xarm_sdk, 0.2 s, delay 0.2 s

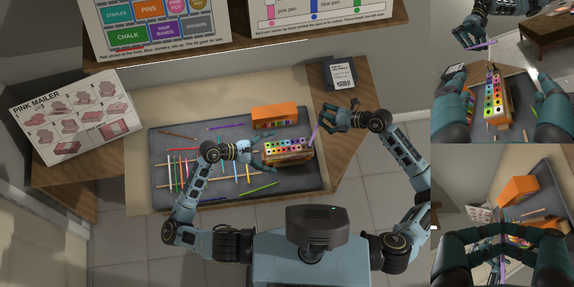R 560 -51 205, 26 85 -46, -25 -40 -88, 0, tips 19 -7 107, 19 7 108, -19 7 108, -19 -7 108. L 430 115 193, 16 -91 -37, -96 -5 -29, 112, tips 19 66 131, 19 -66 131, -19 -66 131, -19 66 131. Base. Camera -169 115 1729, 38 12 -92, 6 -99 -10
right.set_servo_cartesian([560.4, -50.8, 204.6, -117.8, 6.2, -20.4])
right.set_gripper_position(0)
right.move_thumb(18.6, -6.9, 107.4)
right.move_index(18.6, 6.8, 108.1)
right.move_middle(-18.6, 6.9, 108.2)
right.move_ring(-18.6, -6.8, 107.8)
left.set_servo_cartesian([430.0, 115.1, 192.7, -142.2, -61.8, -121.5])
left.set_gripper_position(850)
left.move_thumb(18.6, 65.6, 130.9)
left.move_index(18.6, -66.2, 131.0)
left.move_middle(-18.6, -65.6, 131.1)
left.move_ring(-18.6, 65.8, 131.4)
base.move(0.0, 0.0, 0.0)

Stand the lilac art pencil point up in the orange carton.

right.set_servo_cartesian([534.8, -19.5, 246.5, -104.2, -27.0, -10.0])
right.move_thumb(18.6, -2.4, 104.1)
right.move_index(18.6, -0.9, 102.2)
right.move_middle(-18.6, -0.8, 102.2)
right.move_ring(-18.6, 0.6, 102.1)
left.set_servo_cartesian([430.1, 115.3, 192.7, -142.2, -61.8, -121.5])
left.set_gripper_position(849)
left.move_thumb(18.6, 65.0, 131.1)
left.move_index(18.6, -65.9, 130.7)
left.move_middle(-18.6, -65.9, 131.0)
left.move_ring(-18.6, 65.4, 131.3)
base.move(0.0, -0.1, 0.0)
